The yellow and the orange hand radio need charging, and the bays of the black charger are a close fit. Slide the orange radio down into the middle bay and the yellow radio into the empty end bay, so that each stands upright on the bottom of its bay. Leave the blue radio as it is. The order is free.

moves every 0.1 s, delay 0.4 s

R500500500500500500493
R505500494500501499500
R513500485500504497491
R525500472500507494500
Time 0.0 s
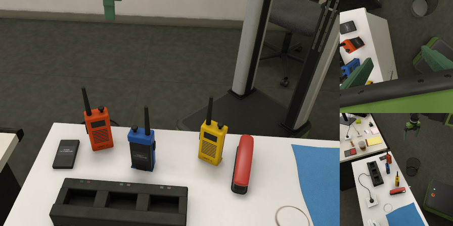C543 R465593446495600495501505600110e488526465

R535500460500510492493
R543500452500512490500
R547499447500513489493
R547498446500513489500
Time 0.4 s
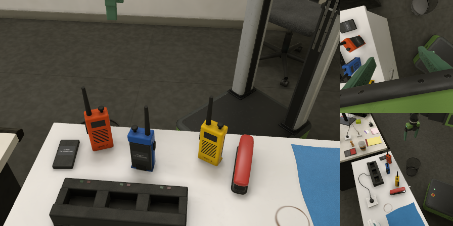C543 R468593442497600495505505600097e489526461

R547497446499513488494
R547496446498513489500
R547496446498513489493
R547495445497513489500
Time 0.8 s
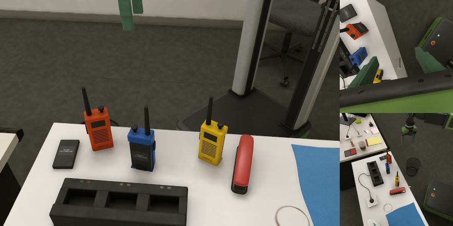C543 R483593426508600495519503598083e495526447

R547494445497513489494
R545494447496513490500
R542494451496512491500
R535494459497511492500
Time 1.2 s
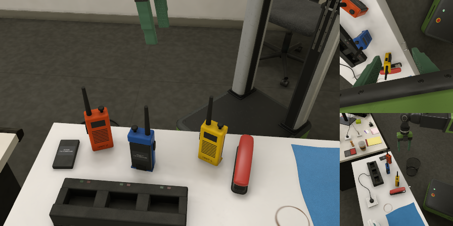C543 R498592408518598492534501594070e501526433

R527495468497508494500
R517496479498505496500
R509498489
hold
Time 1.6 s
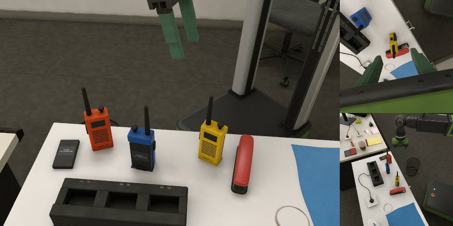C543 R514590391527595485548500588064e508526423

hold
hold
hold
R500503500e499503501
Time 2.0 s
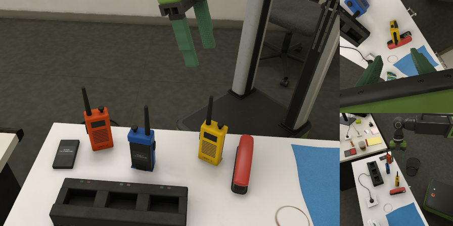C543 R517589387529594483551500586064e511526419

R500508500e499509500
R500515500e499516500
R500523500e500521500
R500529500e501526499
R500535500e503529498
R500536499e503530498
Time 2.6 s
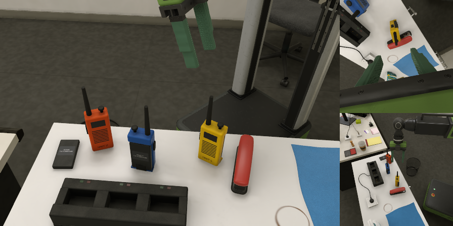C543 R517591387529594483551500586064e511528420

R500536499e502530498
R500535500e501529500
R500534500e500529501
R500535500e500529500
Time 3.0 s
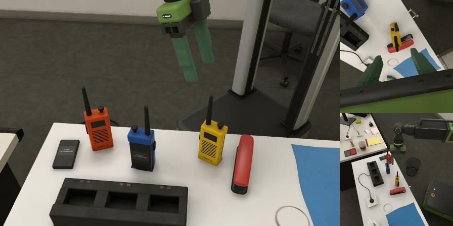C543 R517602387528594484551500586064e511538419

R500534500e500529500
R500534500e500529500
R500534500e500529500
R500535500e500529500
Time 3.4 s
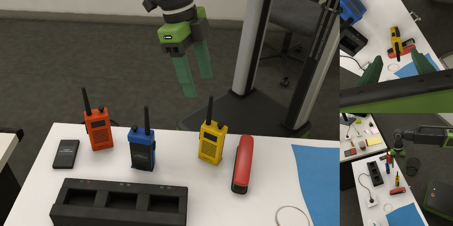C543 R517612387528595484551500586064e511548419

R499534500e500529500
R500535500e500529500
R500535500e500529500
R500534500e500529500
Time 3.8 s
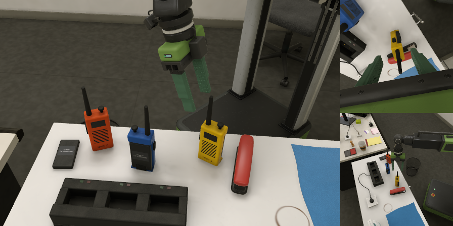C543 R517621387528595484551500586064e511558419

R500531500e498529501
R500526500e496528502
R500519500e497520502
hold
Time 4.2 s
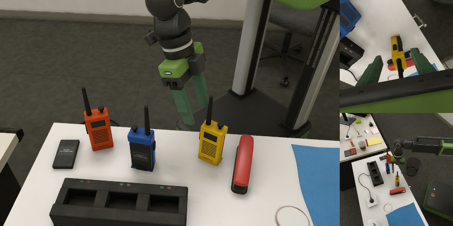C543 R517631387528595484551500586064e511568419

hold
hold
hold
R506500496500501500500
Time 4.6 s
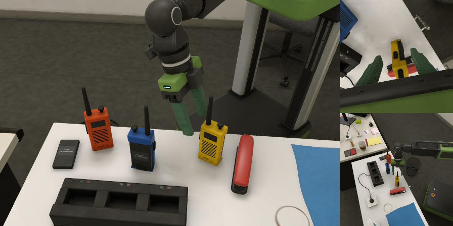C543 R517638387529594483551500586064e511575419

R513500493
R521500488
R525500486
R523500487
R518499490
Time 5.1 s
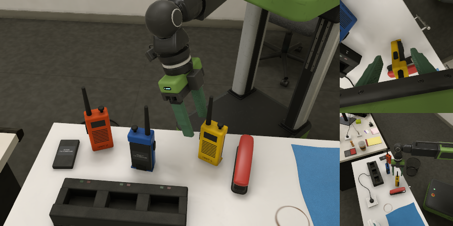C543 R518638386529594483551500586064e512575419

R511499494
hold
hold
R500500500499500499460
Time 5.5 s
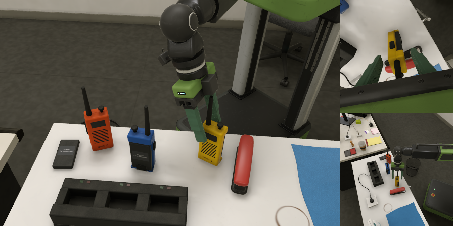C543 R526638382529594483551500586064e519575415

R500500500500500499460
R500500500500500499460
R500500500500500500460
R500500500500500500490
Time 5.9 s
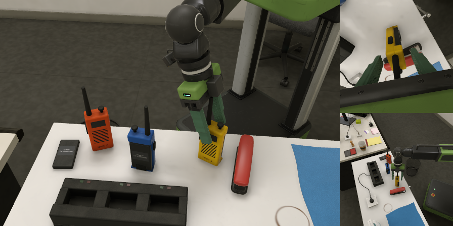C543 R527638381529594483551500586056e519575415

R500500500500500500490
R500500500500500500490
hold
hold
hold
